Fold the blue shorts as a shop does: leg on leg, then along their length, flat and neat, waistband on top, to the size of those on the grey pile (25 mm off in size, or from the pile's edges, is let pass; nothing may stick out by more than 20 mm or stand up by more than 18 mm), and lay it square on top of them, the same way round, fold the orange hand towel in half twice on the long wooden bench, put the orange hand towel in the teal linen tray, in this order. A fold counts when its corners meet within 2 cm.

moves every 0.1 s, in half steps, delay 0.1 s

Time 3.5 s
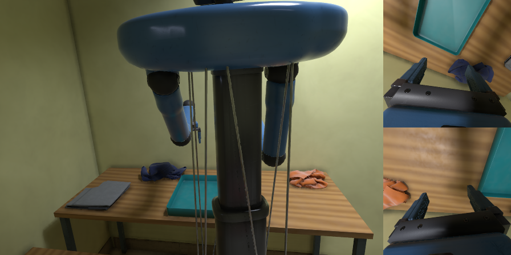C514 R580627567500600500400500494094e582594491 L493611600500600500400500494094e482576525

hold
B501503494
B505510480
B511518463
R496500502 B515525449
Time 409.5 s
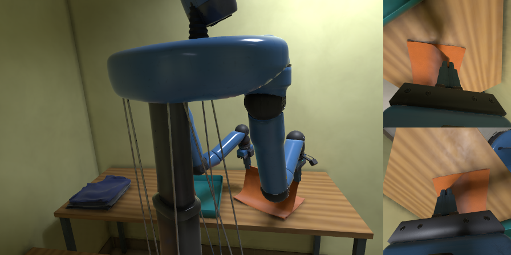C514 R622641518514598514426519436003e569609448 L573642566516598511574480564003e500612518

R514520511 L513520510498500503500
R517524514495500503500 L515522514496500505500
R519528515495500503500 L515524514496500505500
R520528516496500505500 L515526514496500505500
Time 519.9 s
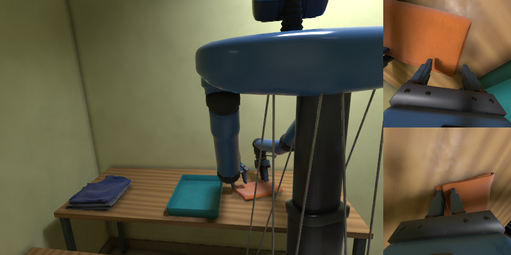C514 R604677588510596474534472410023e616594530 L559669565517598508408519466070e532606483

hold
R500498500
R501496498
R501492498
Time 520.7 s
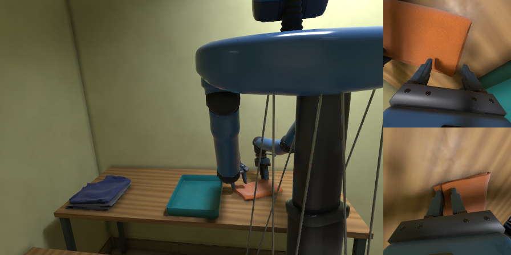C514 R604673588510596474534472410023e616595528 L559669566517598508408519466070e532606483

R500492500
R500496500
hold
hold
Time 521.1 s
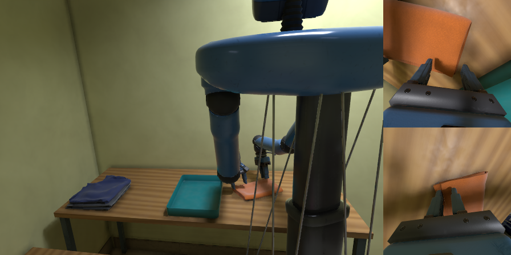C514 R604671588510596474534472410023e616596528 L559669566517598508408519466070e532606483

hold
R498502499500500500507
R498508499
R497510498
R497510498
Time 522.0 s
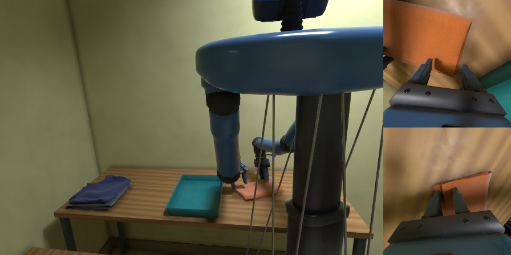C514 R603675587510596474534472410030e616595529 L559669565517598508408519466070e532606483

R500506500
R500504500
R500504500
hold
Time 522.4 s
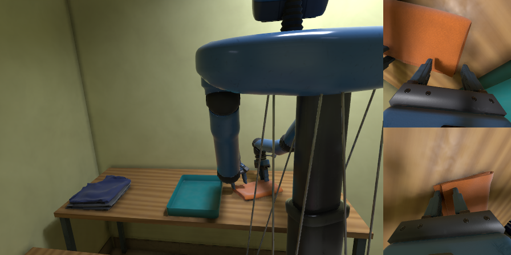C514 R603676588510596474534472410030e616594529 L559669565517598508408519466070e532606483

hold
R500500500
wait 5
R500502500500500500490
R499502502500500500490
R499504504500500500490
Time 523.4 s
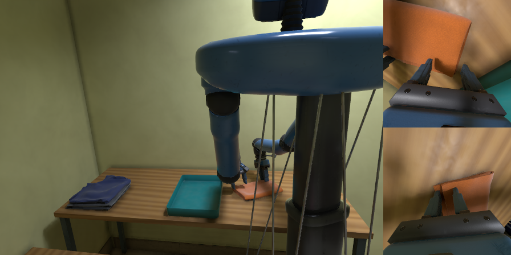C514 R603676588510596474534472410030e616594529 L559669565517598508408519466070e532606483

R499504504
R499502502500500500503
hold
R500502500
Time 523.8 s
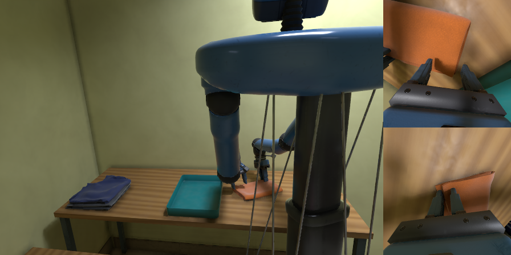C514 R603677588510596474534472410020e615593531 L559669565517598508408519466070e532606483

hold
hold
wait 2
R500498500
R500496500
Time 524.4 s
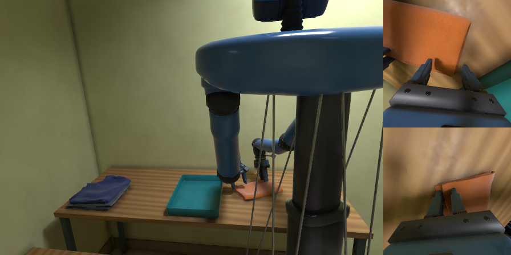C514 R603677588510596474534472410023e615593531 L559669565517598508408519466070e532606483

R500492500
R500486500
R498482499
R500482497
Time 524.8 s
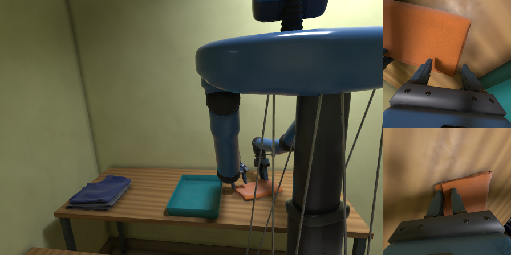C514 R603674588510596474534472410023e616594530 L559669566517598508408519466070e532606483

R500486500
R502490501
hold
hold
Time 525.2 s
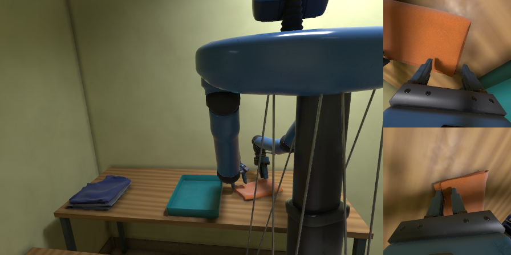C514 R603672588510596474534472410023e616595529 L559669565517598508408519466070e532606483

hold
R498498499500504500537
R498498499500508500500
R501500498500514500500
R502500497503520500500 L500502500
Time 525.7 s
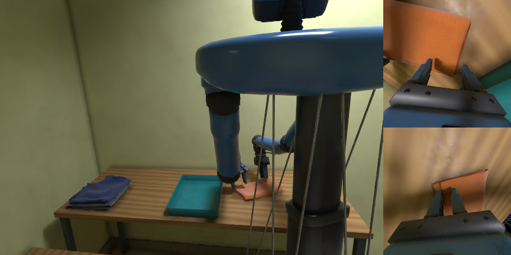C514 R603672588509596474532472409028e616595529 L559669565517598508408519466070e532606483

R502500497503526500500
R502502497500530500500 L500502500
R501502496500532500500 L500504500
R501500496503532500500
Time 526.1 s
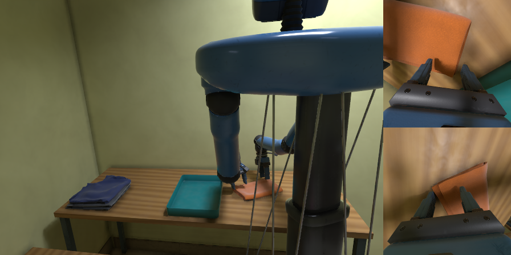C514 R603672588505596474517473405060e618596528 L559670566517598508408519466070e532606483

R502500497503532500500 L500502500
R502500497500532500500 L500502500
R501502496500530500500 L500504500
R502502497503530500500
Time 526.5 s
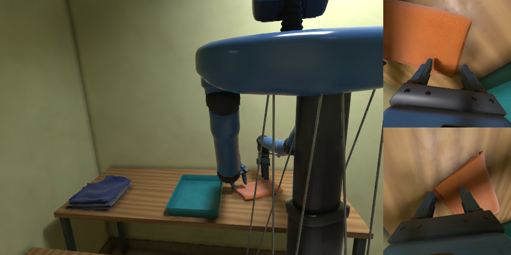C514 R603672587498597474490474404060e619598526 L559670566517598508408519466070e532606483

R501500498503532500500 L499502502
R501500498500532500500 L499504502
R501500498500530500500
R501500498503530500500 L500502500
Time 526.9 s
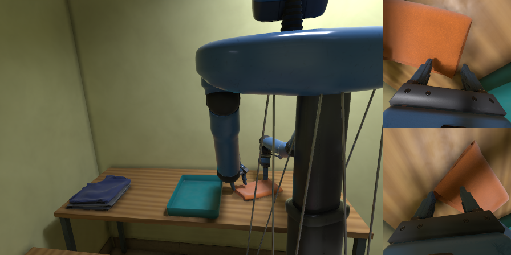C514 R604672587492597476467475409060e621600523 L559671566517598508408519466070e532606483

R501502498503532500500 L500502500
R502502497500532500500 L500504500
R502500497500530500500 L500504500
R502500497503530500500 L500504500
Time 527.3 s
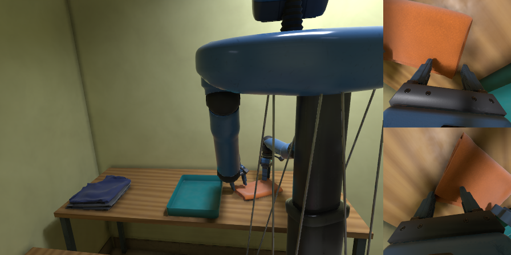C514 R604673586488597480449476417060e623601520 L559672566517598508408519466070e532606484

R504502498503532500500
R504502498502532501500 L500502500
R501500498502530501500 L500502500
R501500498501530498500 L500502500
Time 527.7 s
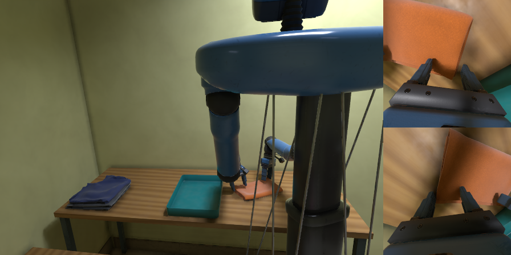C514 R605673586483597485428477434060e624604516 L559673566517598508408519466070e533606484

R503500500501532498500 L499504502
R503502500502530501500 L497504500
R503502500502528501500 L498502499
R503498500501524498500 L500502500
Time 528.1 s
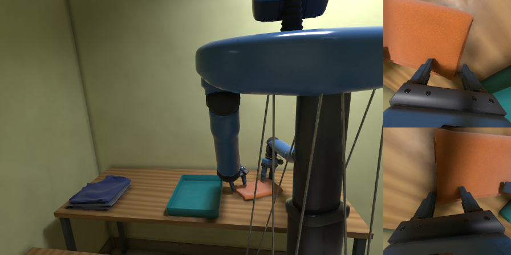C514 R605673586480598490415478452060e625605512 L559674566517598508408519466070e532606484

R501500498500516500500
R500500500500510500500
R500500500 L500500500
hold
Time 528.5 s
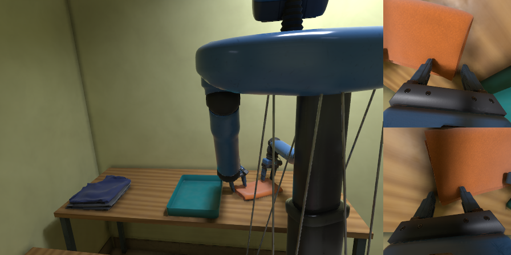C514 R606673586479598493409478465060e626606510 L559674567517598508408519466070e532606484

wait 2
R500502497 L501502498
R500506497 L501504498
R498512499 L500508500502498501500
R498516499502500501500 L502512501
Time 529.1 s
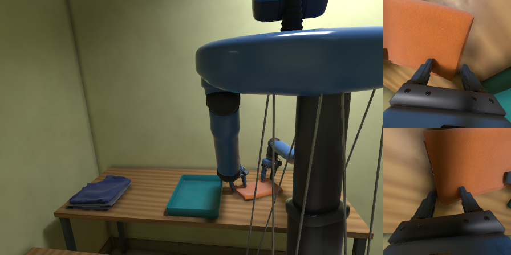C514 R606674585479598494409479465060e626606510 L559675566517598508408519466070e533606484

R500512500 L501510498
R501508498 L500506500
hold
hold
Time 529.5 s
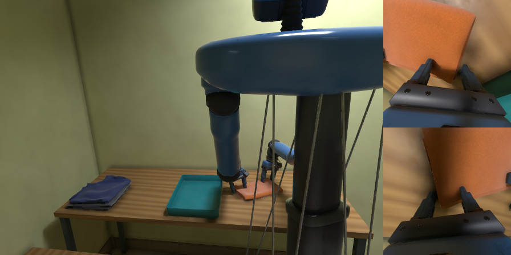C514 R606677585479598494409478465060e626606510 L559677567517598509408519465070e533606484

R500500500
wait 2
R500502500 L500502500
R500504500 L500504500
R498506499 L502504501
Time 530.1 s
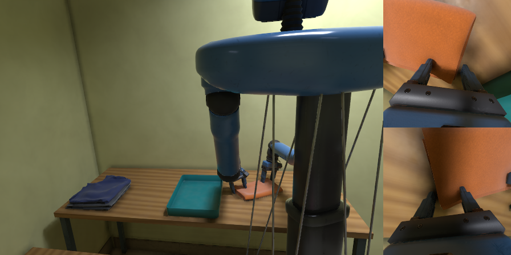C514 R606677585479598494409478465060e626606510 L559677567517598509408519465070e533606484

R498506499 L502506501
hold
R498506499
R496506499 L504504501
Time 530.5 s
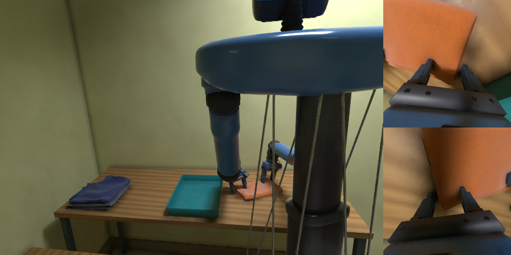C514 R605678585479598494409478465060e626606510 L559678567517598509408519465070e533605485

R494506498 L506504502
R494506498
hold
hold
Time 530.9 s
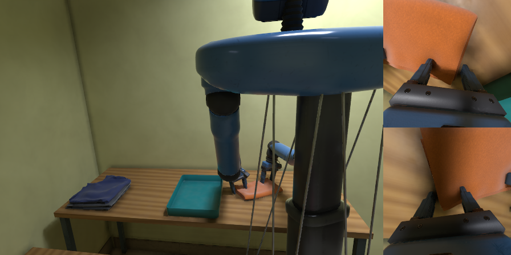C514 R605678585480598495409479465061e625606510 L560678567516598509408518465070e533605485

R494506498499500502491 L506504502501500496489
R491506495500500500500 L509504505502500494500
R491506495 L512504504
hold
hold
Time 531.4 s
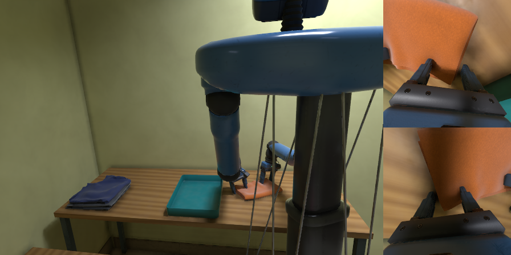C514 R604678585480598495409480464060e625607510 L560678567517598509408520465071e533605485

R502504501
L500502500501500498497
hold
L499502502
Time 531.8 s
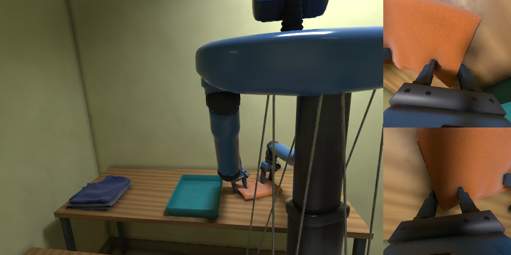C514 R603678584479598494409479464052e625607510 L561678567519598510409522465057e533605485

hold
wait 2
R500504500499500502490 L502504501500500497490
R494506498498500506500 L508504503502500494500
R492506497497500508500 L509504505502500494500
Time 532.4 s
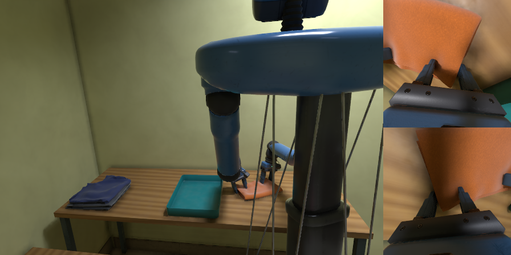C514 R603678584478597494409477465052e625607510 L561678567521597511409523465057e533605485

R496506499 L509504505
hold
hold
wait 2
L502502501500500500504
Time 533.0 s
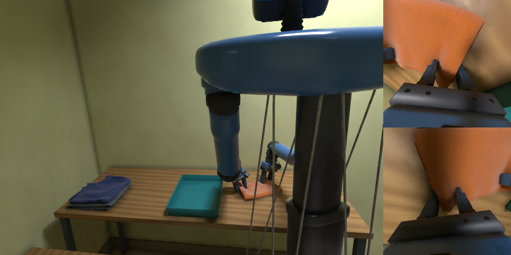C514 R602678584475597492410474465042e625606511 L563678568523597511410526465047e533605485

hold
hold
hold
L497504500500500500496
hold
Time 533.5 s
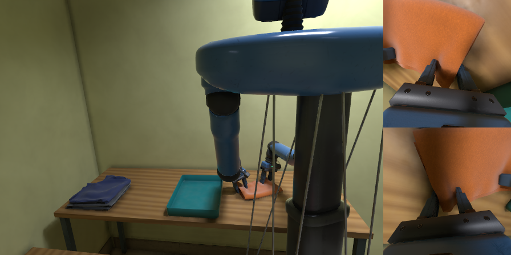C514 R603678584475597492410474465042e625606511 L563677568523597512410526465051e533605485

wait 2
R500504500500500500490 L499504502500500500490
R496506499498500506500 L503504502502500494500
R491506498496500512500 L508504503504502488500
R493504499497500510494
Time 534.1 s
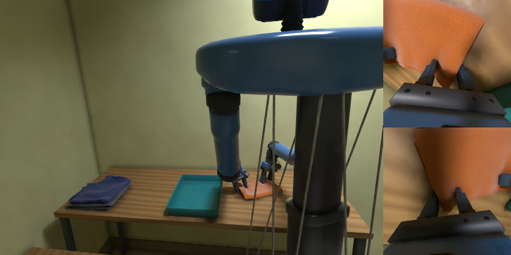C514 R602678584475596492410474465042e626606511 L563677568524596512410527465051e532605484

L506506505502500494500
L503504502501498498494
hold
hold
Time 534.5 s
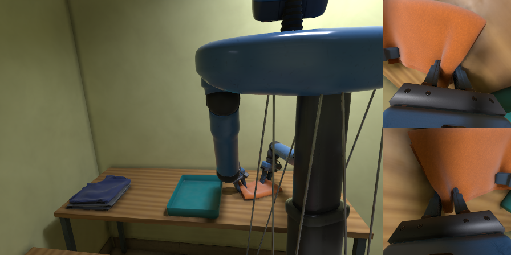C514 R601678584469595490412468466030e626606511 L564677568529595513411532466036e532606484

hold
R502504501501500498505
hold
L500502500500500500505
hold
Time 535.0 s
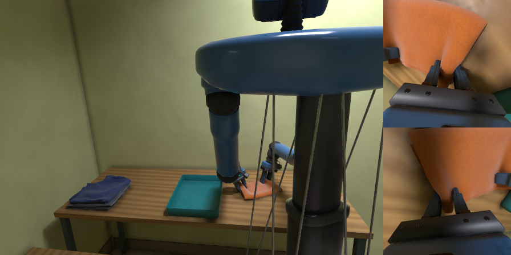C514 R601678584469595491412468465030e626606511 L564678568529595514412532466035e532606483

R503506500498500499495
R501506498 L500502503500500500496
R498506499499500504500 L503504502500502497496
R494504498498500506496 L508506503502502494500
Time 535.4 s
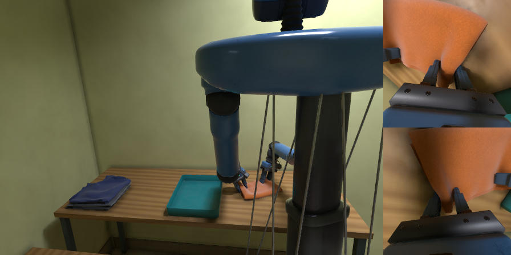C514 R601678584469595490412468465031e626606512 L564677568529594514412533466040e532606483

R495504496498500506500 L508504503502500494500
R498504499499500502496 L503500502500500497496
L500500503501500498500
R501504498500500500496 L499502502500500500496
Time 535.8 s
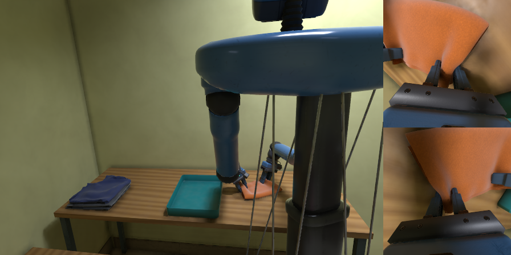C514 R600678583466593489413464466026e626606512 L565677569533593515413536467035e532606483

hold
R501504498498500499496 L499502502500500500496
L500502500500500500496
R501506498501500498496
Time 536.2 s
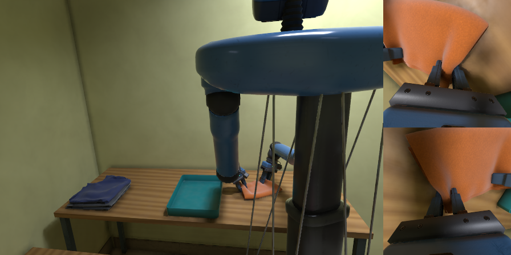C514 R600678583465593489413464466023e626606512 L565677569533593515413536467030e531606483

L502500501500500500496
R503504500498500499506 L500502500500500500496
L500502500
hold
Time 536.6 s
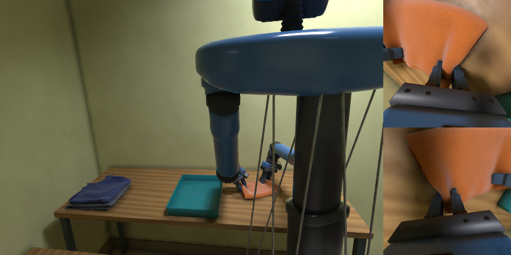C514 R600678583465593489413464466023e626606512 L565677569533593515413536467028e531606483

hold
L500502500500500500496
hold
L500502500499500502496
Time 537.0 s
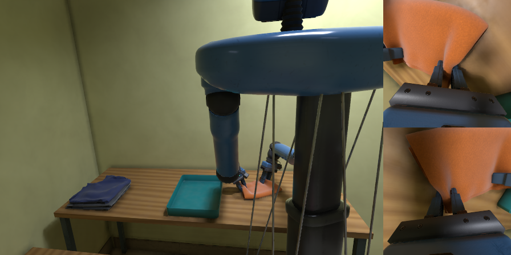C514 R600678583465593489413464466023e626606512 L565677569533593515413537467022e531606483

hold
hold
R501502498501500498500 L498498499
R501496498503500500500 L498494499502500501496
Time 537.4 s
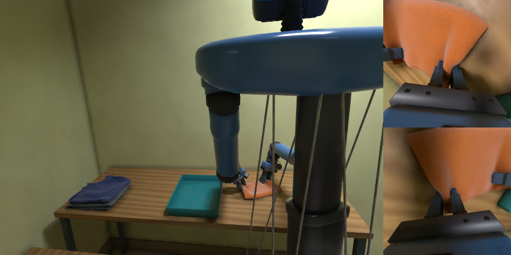C514 R600678583465593489413464466023e626606512 L565677569533593515413536467021e532606483

R502488497504500501500 L500486497503498502500
R504480495504500501506 L502476497506498502506
R504472495506500502506 L504470495506500502500
R502466494506500502500 L505468494506500502500
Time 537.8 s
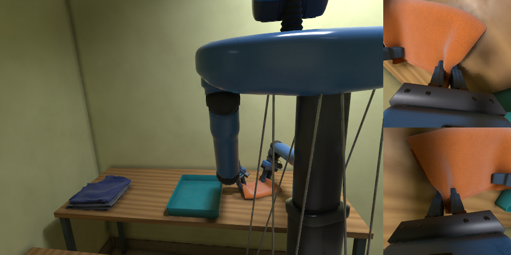C514 R600675583465593491414464465021e627607509 L565674568532593518413536467020e531607480

R502464494506498502506 L504466495508498503500
R502466494508498503500 L504466495508498503506
R502470494508500503506 L502468497506498502500
R499474494506500502500 L500474497504500501500
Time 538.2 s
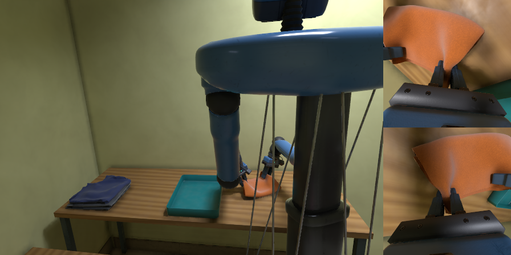C514 R601667582463593496414465462019e627609504 L566667567529593523412536468020e531609476

R501482496 L501482498503500502500
R501488498 L501488498
hold
hold
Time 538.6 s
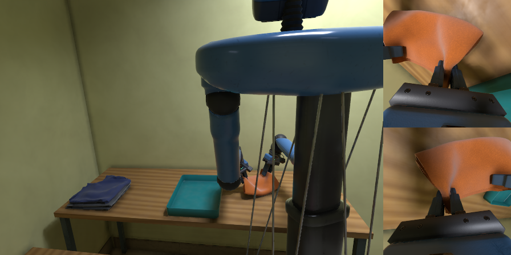C514 R601663581463593499415465461019e628610502 L566663567528593525412535469020e531609474

hold
L500498500501500498500
hold
hold
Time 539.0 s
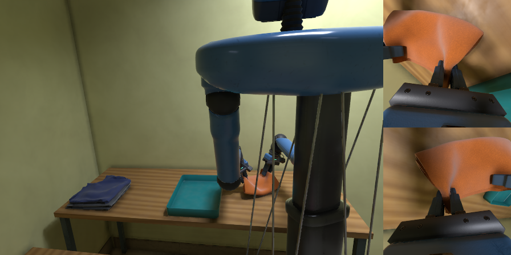C514 R601663581463593499415465461019e628610502 L566662567528592526412536469020e531609474

hold
R500494500 L500496500
R500488500 L500488500
R500478500501498498500 L500476500499500502500
R498466499 L500468500
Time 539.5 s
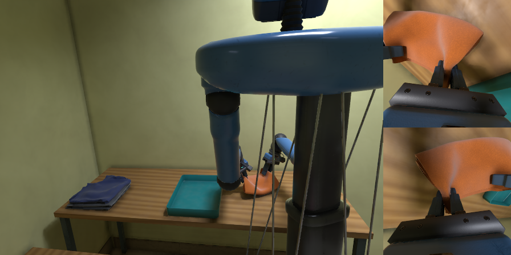C514 R601662581463593498415465461019e628610502 L566661567528592526412536469020e531609474

R498460499501498498500 L501460498500500503500
R498456499501498498500 L500454497500500503500
R500456500501498498500 L498458499
R502462501 L500466500499500502500
